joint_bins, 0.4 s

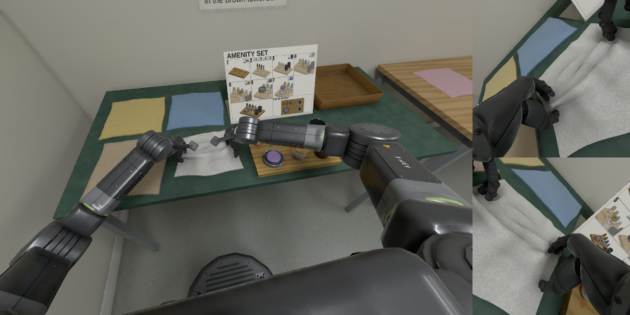R joints 66 32 -86 91 36 -59 62, 544 -102 20, 0 0 -100, 99 16 0, 63, tips 15 10 124, 24 84 126, 6 91 125, -10 40 66, -22 39 59. L joints 42 25 -51 91 23 -71 39, 543 106 17, 1 0 -100, -99 16 -1, 31, tips 16 -35 123, 23 -82 127, 6 -79 124, -10 -40 62, -21 -40 56. Torso joints 331. Base. Head -12 52. Camera 72 -16 595, 59 -13 -80, -21 -98 0

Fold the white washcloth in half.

128 128 128 128 128 128 128 156 128 129 128 128 127 128 128 127 128 128 128 128 128 128 128 128 128 128 130 128 127 128 68 127 131 129 128 134 127 128 135 128 128 127 126 127 128 126 128 128 128 128 128 128
